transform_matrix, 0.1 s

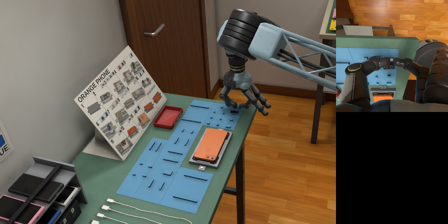R 645 -477 14, -2 7 -100, -100 5 2, 6, tips 0 -16 158, 30 118 163, 0 13 160, -30 121 160. Camera 310 883 1034, 36 -73 -59, -93 -36 -12
matrix: -0.056 -0.998 -0.019 0.645 -0.996 0.055 0.066 -0.477 -0.065 0.023 -0.998 0.014; gripper: 0.006; thumb: 0.000 -0.016 0.158; index: 0.030 0.118 0.163; middle: 0.000 0.013 0.160; ring: -0.030 0.121 0.160

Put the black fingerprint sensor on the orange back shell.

matrix: -0.056 -0.998 -0.021 0.651 -0.996 0.054 0.066 -0.452 -0.065 0.024 -0.998 0.035; gripper: 0.002; thumb: 0.000 -0.016 0.157; index: 0.030 0.120 0.161; middle: 0.000 0.011 0.159; ring: -0.030 0.119 0.162
